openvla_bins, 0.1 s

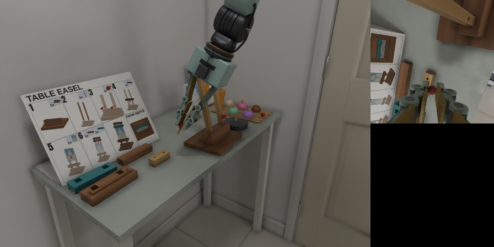R -3 -8 886, -41 81 41, 78 55 -31, 14. Camera 486, -2 -92 -39

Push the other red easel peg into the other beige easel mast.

133 129 127 130 124 133 0
